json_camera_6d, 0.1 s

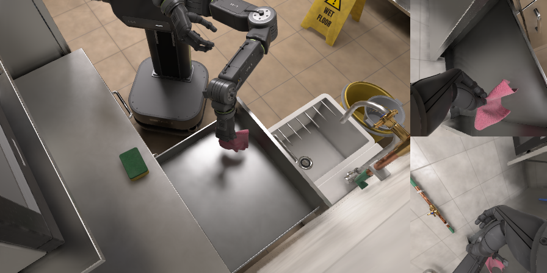R 16 -263 838, 89 33 30, -19 89 -43, 44, tips 12 11 105, 20 68 106, 5 67 106, -8 34 56, -18 33 50. L 85 -9 1089, 44 21 87, 33 -94 7, 0, tips 13 -31 105, 20 -39 105, 5 -40 106, -8 -36 47, -18 -35 43. Camera 1141, 0 -43 -90
{"right": {"position": [0.016, -0.263, 0.838], "rotation": [0.409, -0.324, -0.853, -0.187, 0.885, -0.426], "gripper": 0.044, "thumb": [0.012, 0.011, 0.105], "index": [0.020, 0.068, 0.106], "middle": [0.005, 0.067, 0.106], "ring": [-0.008, 0.034, 0.056], "little": [-0.018, 0.033, 0.050]}, "left": {"position": [0.085, -0.009, 1.089], "rotation": [-0.837, -0.260, 0.482, 0.330, -0.942, 0.066], "gripper": 0.000, "thumb": [0.013, -0.031, 0.105], "index": [0.020, -0.039, 0.105], "middle": [0.005, -0.040, 0.106], "ring": [-0.008, -0.036, 0.047], "little": [-0.018, -0.035, 0.043]}}

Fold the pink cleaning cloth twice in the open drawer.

{"right": {"position": [0.016, -0.264, 0.838], "rotation": [0.409, -0.324, -0.853, -0.187, 0.885, -0.426], "gripper": 0.044, "thumb": [0.012, 0.011, 0.105], "index": [0.020, 0.068, 0.106], "middle": [0.005, 0.067, 0.106], "ring": [-0.008, 0.034, 0.056], "little": [-0.018, 0.033, 0.050]}, "left": {"position": [0.085, -0.001, 1.094], "rotation": [-0.841, -0.254, 0.478, 0.323, -0.944, 0.067], "gripper": 0.000, "thumb": [0.014, -0.049, 0.098], "index": [0.017, -0.034, 0.102], "middle": [0.004, -0.032, 0.102], "ring": [-0.009, -0.037, 0.047], "little": [-0.018, -0.035, 0.043]}}
